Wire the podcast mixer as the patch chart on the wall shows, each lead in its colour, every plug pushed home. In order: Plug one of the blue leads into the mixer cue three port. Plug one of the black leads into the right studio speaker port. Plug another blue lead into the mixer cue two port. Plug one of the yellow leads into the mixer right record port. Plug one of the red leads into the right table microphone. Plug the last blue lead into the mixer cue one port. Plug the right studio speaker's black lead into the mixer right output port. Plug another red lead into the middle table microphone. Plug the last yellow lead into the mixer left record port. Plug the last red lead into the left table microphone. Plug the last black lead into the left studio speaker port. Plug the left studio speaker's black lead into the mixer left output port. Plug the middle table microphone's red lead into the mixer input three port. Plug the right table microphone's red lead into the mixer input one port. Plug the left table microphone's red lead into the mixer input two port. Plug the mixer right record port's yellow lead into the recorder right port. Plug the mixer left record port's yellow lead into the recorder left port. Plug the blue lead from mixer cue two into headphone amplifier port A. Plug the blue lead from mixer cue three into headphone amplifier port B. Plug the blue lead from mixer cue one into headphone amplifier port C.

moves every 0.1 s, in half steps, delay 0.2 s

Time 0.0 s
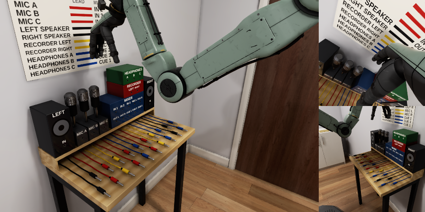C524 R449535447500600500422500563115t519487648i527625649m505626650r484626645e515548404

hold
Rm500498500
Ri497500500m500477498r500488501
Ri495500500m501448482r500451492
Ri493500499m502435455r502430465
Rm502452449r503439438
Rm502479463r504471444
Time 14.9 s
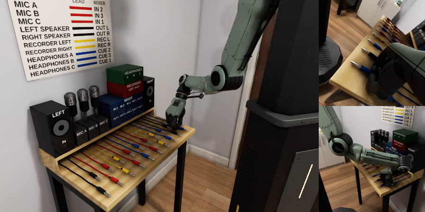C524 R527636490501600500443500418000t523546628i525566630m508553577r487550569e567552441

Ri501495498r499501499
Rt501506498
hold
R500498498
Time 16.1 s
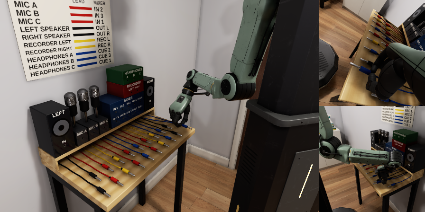C524 R532628483505600503423506436000t522547628i525566630m508554576r486552567e573556426

R467484501500568490500t501503499i501497499m500500503r501499503
R467486501500566492500m500499504r500499504
R467486501497564493500m500499505r500499504
R467486501497562493500
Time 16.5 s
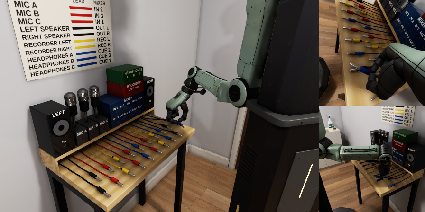C524 R527623482515599498403514483000t522546629i525566631m508554577r487551569e576557414

R469488501495560493500t500504498i500496498m500500503r500499502
R471488502495558495500
R470488503495558495500
R473488502493558496500
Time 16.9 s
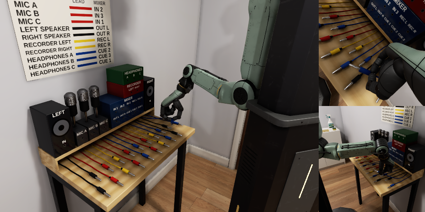C524 R520620482517598487406521529000t522546629i525566631m508553582r486550573e578557409

R473490502490560498500
R471492502488562499500
R470490503487562501500
R470490505487564503500
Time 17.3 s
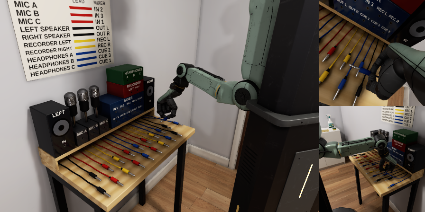C524 R513618482511596473429527566000t522546629i525566631m508553583r486549573e579557409

R470492505487564505500
R472492504488564508500
R472492504490564510500
R472494504490564510500
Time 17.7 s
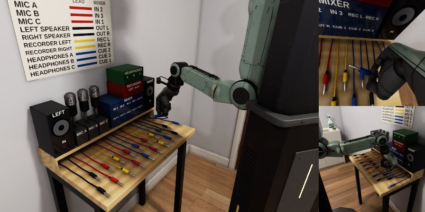C524 R506616482493592462467533588000t522546629i525566631m508553583r486549573e578557411

R474496506490564510500
R475500509489564512500
R479506510489564514500
R481514510491564514500t501505497i501495497m500500499
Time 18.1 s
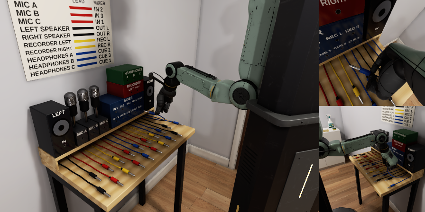C524 R499614484467588465510540591000t522546629i525566631m508553583r486549573e577557411

R481522510497562514500
R481528510499556514500t501506497i501494497m500500498r500501499
R482530508501544513500
R482530508504534509500t501507496i501493496m500500498r500501498
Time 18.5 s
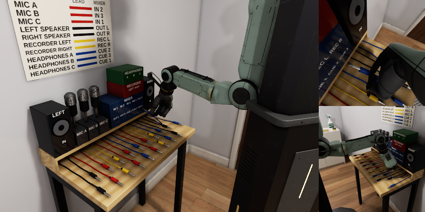C524 R494618487445581482545547575000t522547628i525566631m508553582r486549573e576557412

R487522505505522507500
R493514503503514505500t502509496i502492496m500501497r500500497
hold
R500502500t502510495i502491495m500501497r500501498
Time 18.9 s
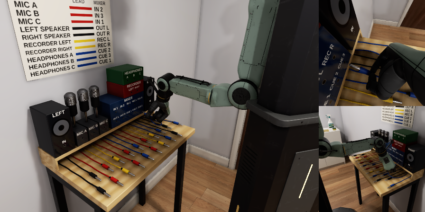C524 R490623489437577497558550565000t522547628i525566630m508553580r486551571e576557412

hold
hold
hold
R495500503
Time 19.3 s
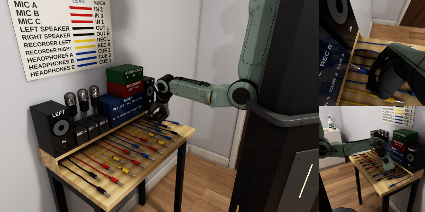C524 R490624489436577499559550564000t522547629i525566631m508554576r486551569e576557412

R493500505
R490500508
R488500508
R488500508
